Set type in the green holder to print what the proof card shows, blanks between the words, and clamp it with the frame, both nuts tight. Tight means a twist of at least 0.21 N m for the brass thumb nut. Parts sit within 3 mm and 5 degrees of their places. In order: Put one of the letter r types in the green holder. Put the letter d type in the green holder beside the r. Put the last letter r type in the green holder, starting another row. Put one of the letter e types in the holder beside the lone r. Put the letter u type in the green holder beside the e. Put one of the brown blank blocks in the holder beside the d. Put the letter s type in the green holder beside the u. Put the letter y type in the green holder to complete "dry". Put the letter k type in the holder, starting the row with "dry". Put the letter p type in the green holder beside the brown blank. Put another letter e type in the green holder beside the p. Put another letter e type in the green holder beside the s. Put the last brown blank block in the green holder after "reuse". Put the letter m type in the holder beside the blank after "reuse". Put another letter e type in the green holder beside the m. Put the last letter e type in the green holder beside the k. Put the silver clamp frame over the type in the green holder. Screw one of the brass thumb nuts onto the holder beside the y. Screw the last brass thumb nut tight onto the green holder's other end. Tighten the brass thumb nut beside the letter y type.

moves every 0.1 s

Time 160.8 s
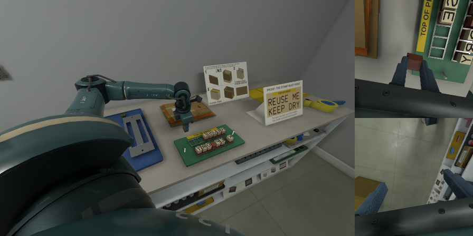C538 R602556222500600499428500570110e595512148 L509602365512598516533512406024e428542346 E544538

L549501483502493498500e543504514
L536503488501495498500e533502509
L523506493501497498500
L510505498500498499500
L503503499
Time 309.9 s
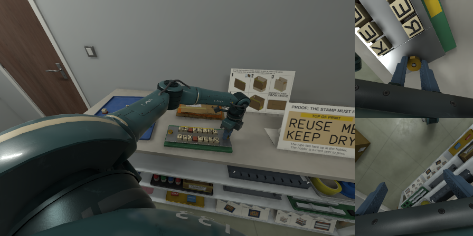C538 R602556222500600499428500570110e595512148 L559615359500600501584500555025e488546345 E544538

L500500501500559500500
L501500501500559500500
L501500501500560500500
L501500501500560500500
L501500501500559500500
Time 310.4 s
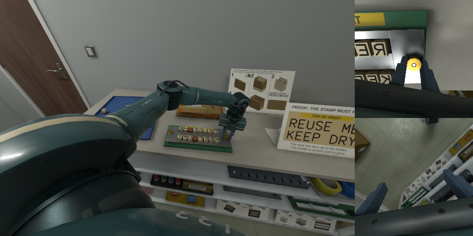C538 R602556222500600499428500570110e595512148 L559615360500600501589500454025e488546345 E544538

L501500501500559500500
L501500500500559500500
L501500500500559500500
L501500500500559500500
L501500500500560500500
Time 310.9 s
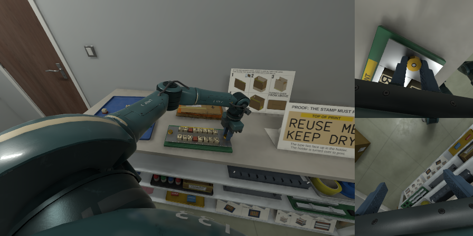C538 R602556222500600499428500570110e595512148 L560616361501600500504500400025e487547345 E544538

L501500500500560500500
L501500500500559500500
L501500500500560500500
L501500499500560500500e502497500
L501500499500559500500
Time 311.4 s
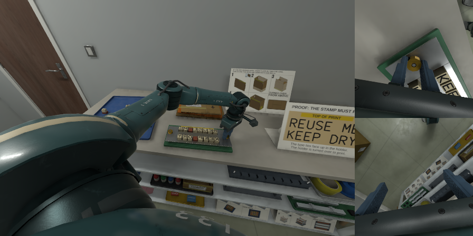C538 R602556222500600499428500570110e595512148 L561615361500600499420500440025e488546345 E544538

L501500499500558500500
L501500499500557500500
L501500499500558500500
L501500499500558500500
L501500499500558500500
